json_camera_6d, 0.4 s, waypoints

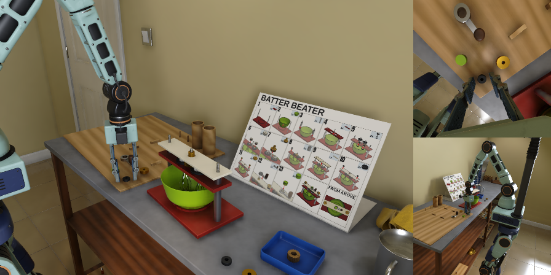R -264 119 1071, 0 92 39, 97 -9 23, 42. Base. Camera 559, 0 -92 -39
{"arm": {"position": [-0.264, 0.119, 1.071], "rotation": [-0.244, -0.379, 0.893, 0.970, -0.093, 0.226], "gripper": 0.042}, "base": [0.000, 0.000, 0.000]}

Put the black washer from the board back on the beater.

{"arm": {"position": [-0.264, 0.120, 1.071], "rotation": [-0.244, -0.379, 0.893, 0.970, -0.093, 0.226], "gripper": 0.000}, "base": [0.000, 0.000, 0.000]}
